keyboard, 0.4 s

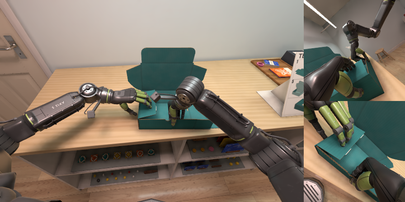R 91 479 338, 2 95 -30, -10 30 95, 0, tips 16 38 124, 21 51 126, 4 51 126, -11 48 120, -27 48 109. L -44 448 380, 60 80 3, -80 61 -4, 68, tips 15 -5 125, 21 -89 125, 4 -88 125, -12 -89 122, -28 -91 109. Base. Head 12 46. Camera 1382, 0 72 70, 100 0 0

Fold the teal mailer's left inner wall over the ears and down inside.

L> d6 f5 s1 j3 middle 0 -1 0
